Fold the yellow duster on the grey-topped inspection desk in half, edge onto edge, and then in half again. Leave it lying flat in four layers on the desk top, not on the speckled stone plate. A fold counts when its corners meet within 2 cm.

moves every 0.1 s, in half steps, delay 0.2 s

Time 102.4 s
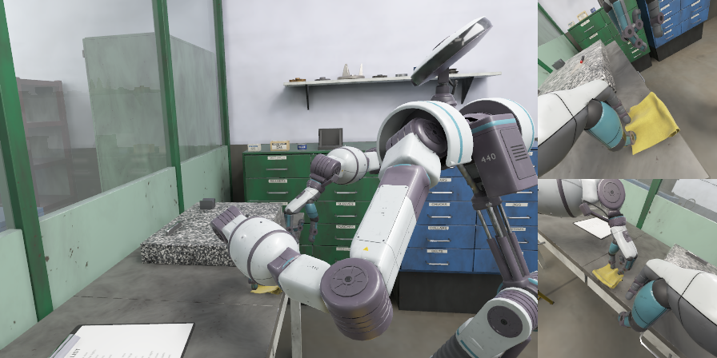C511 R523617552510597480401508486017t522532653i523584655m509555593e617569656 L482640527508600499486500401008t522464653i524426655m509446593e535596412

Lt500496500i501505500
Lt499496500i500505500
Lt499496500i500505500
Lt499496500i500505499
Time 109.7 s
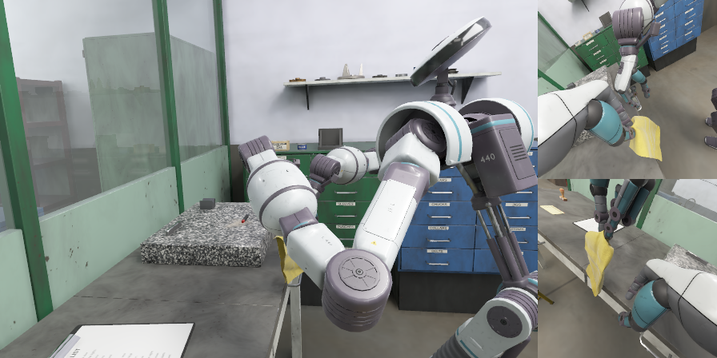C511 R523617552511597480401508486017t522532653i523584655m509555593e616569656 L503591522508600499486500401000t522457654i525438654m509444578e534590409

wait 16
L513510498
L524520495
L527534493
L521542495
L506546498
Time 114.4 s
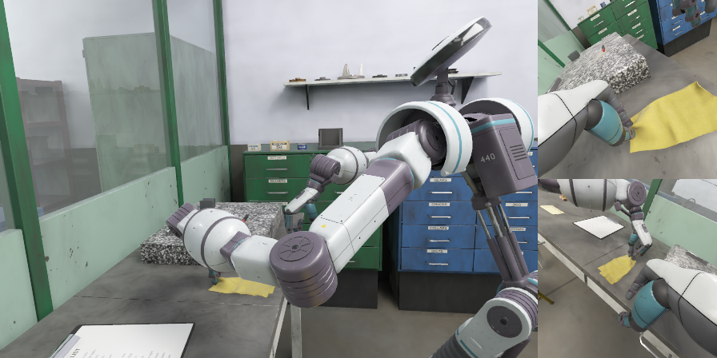C511 R523617552511597480401508486017t522532653i523584655m509555593e617569656 L450638534509600499486500401000t522457654i525438654m509444578e512586425

L500508500t500510500i497478502m500501512
Lt500511500i497478500m500501509
L502504499i498483498
Lt500502500i499489498m500500502
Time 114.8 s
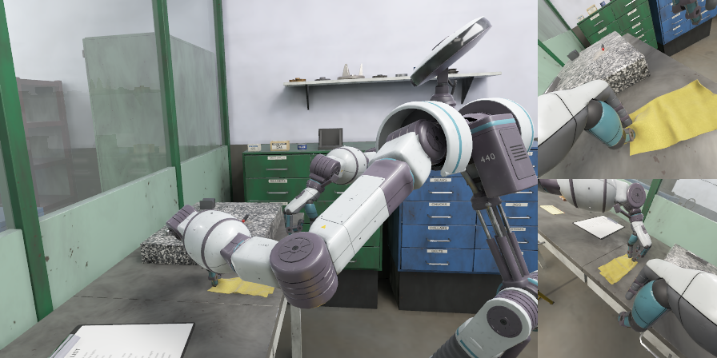C511 R523617552511597480401508486017t522532653i523584655m509555593e617569656 L450640534509600499486500401006t522462653i524428656m509445587e512587426

Li499493498
Lt500497500i499495500
Lt500493499i500503500m500500499
L500500500t500490498i501509500m500501496
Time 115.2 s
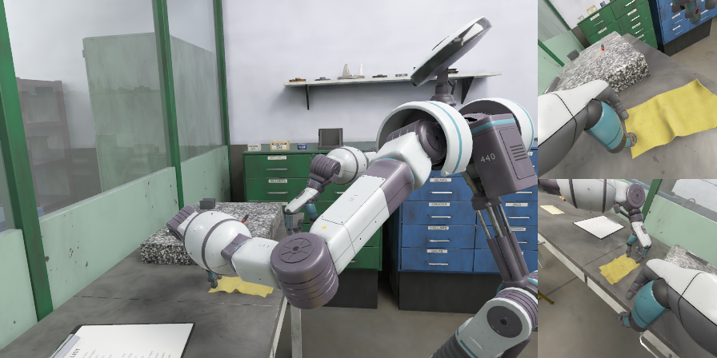C511 R523617552511597480401508486017t522532653i523584655m509555593e617569656 L450640534509600499486500401019t522468653i522411653m509446593e512587425

L498498501t501489497i502513499
R494500495 L498490501i501509499m500500496
R488500487500502500500 L500480500500502500500t500496499m500500496
R477500475500506500500 L500468497500514500500t499512503i499495502m500500503
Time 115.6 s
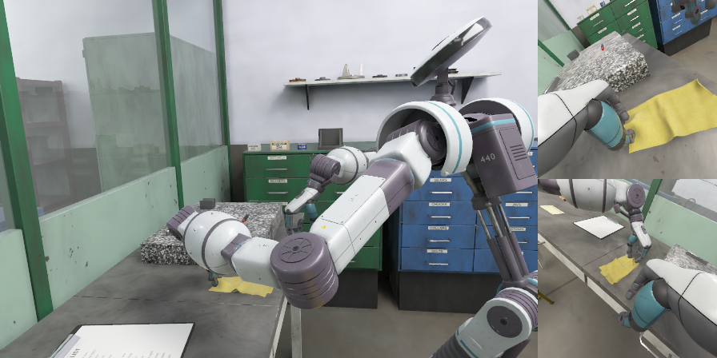C511 R523617552511597480401508486017t522532653i523584655m509555593e616569656 L450640534509600499486500401004t522457651i524420653m509447589e512587425

R469502463501508502500 L501462494500530500500m500501504e473468510
R457504454501510502500 L499460491500544500500e461456518
R450508447500512503500 L499466488500554500500m500499502e458454523
R442510440501514504500 L500472483500558500500m500499502e457452526
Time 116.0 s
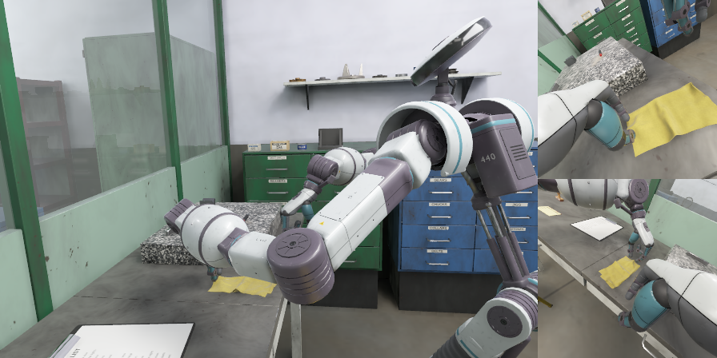C511 R519617548510598480401508489017t522532653i523584655m509555593e611570652 L450634533508600498476500403012t522464653i523417654m509447590e510584426

R443514435501514504500 L502478482499560498500e458456530
R439514433502516506500 L502482482499560498500e461456531
R441518434502516506500 L502486482500560500500e463460531
R442520436502516506500 L502490482500558500500
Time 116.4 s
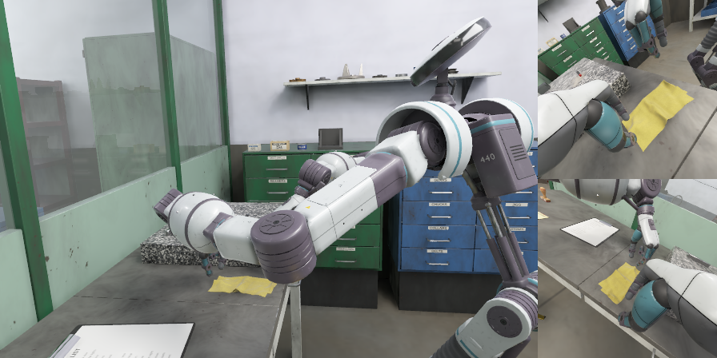C511 R506619534506598480400506499017t522532653i523584655m509555593e596573637 L451628530506600495437500423016t521468653i523416655m509446593e499573433

R448520441501514504500 L502492482499558498500
R453520448501514504500e463520438 L502494482499558498500e475484533
R459520456502512506500e469520443 L502496482500560500500e474472529
R467518465501510504500 L502498482498560501500e476466525
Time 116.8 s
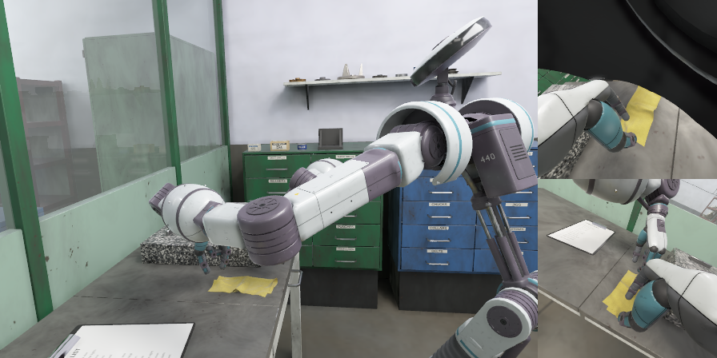C511 R496623523502598480400504509017t522532653i523584655m509555593e588575626 L451626526503600494413500450016t521468653i523416655m509446593e495569437

R475514471501508504500 L502500482498558501500e479468522
R480512480500506503500 L503500483500552500500e484472516
R487510482500504503500 L502502486500544500500e488478514
R491508491501504502500 L503504490499532498500e493490510
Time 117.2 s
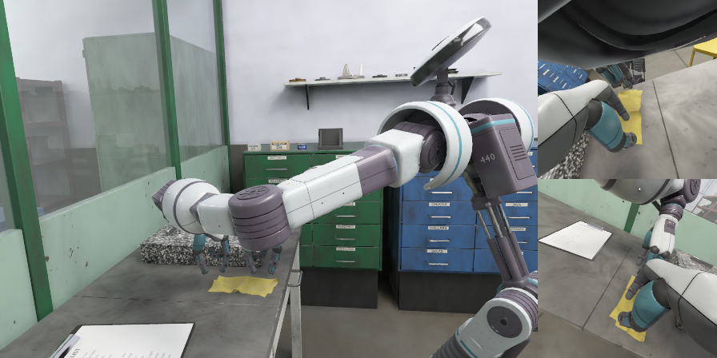C511 R488627515498598481401501517017t522532653i523584655m509555593e582579615 L451626522500600493400499495016t521468653i523416655m509446593e490561443

R497504495 L501502494499522498500
L500502497500512500500
R499500498
hold
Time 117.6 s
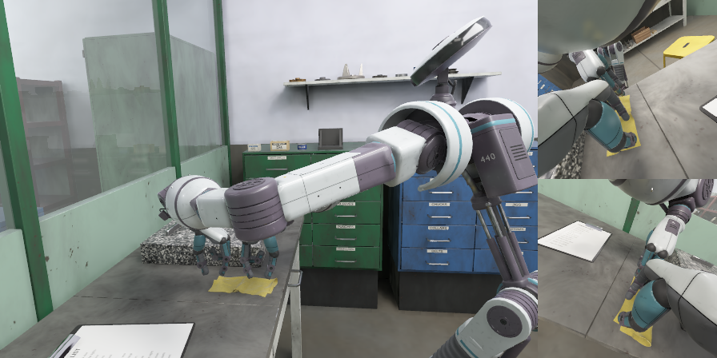C511 R486628513497598481402500519017t522532653i523584655m509555593e581579613 L451626520499600494401500517016t521468653i523416655m509446593e489560444

hold
R497514502501508502500e506532488 L501516502499502498500
R495530503501516502500e513558473 L502532506499504498500e498516511
R494546502501522502500e511560467 L503546508498504497500e494518516
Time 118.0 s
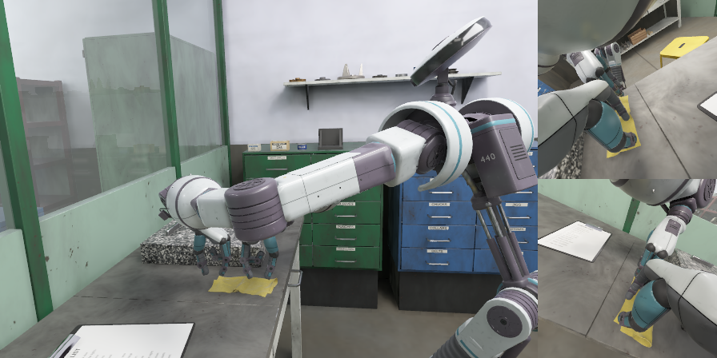C511 R486628513496598481402500519017t522532653i523584655m509555593e582581612 L451626520498600494402500517016t521468653i523416655m509446593e489560444

R491546504502522503500e505538469 L501544509498504497500e496518518
R494546502504520502500e504530475 L505546506498504497500
R495538503504514502500e509536474 L502538503499504498500
R498530501e514540478 L501528502
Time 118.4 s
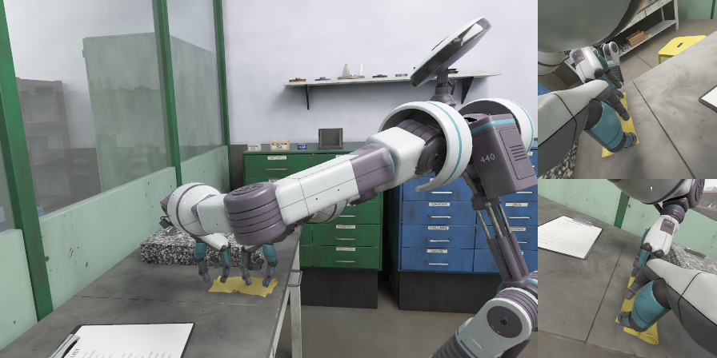C511 R484637514492598483406498533017t522532653i523584655m509555593e583591606 L452635522501600492402502521016t521468653i523416655m509446593e488565448

R500522500e516536484 L501522502
R500514500e509522491 L500514500
R500516500 L502514499
hold
